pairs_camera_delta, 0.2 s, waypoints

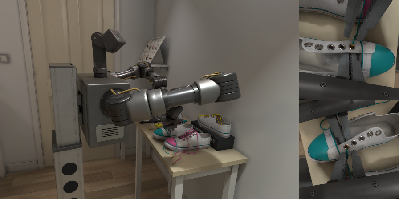R 123 167 1087, 4 61 79, 97 -20 10, 12. L 115 174 1142, 19 98 -9, -98 18 -13, 4. Base. Camera 507, 4 -97 -25

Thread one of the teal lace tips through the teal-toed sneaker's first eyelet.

R: position x=+16 y=-29 z=-32 | L: position x=-3 y=+5 z=+4 rotation rx=+8.9 ry=-7.3 rz=+5.5 grip=+2 | base forward=+0 left=+0 turn_left=+0.0
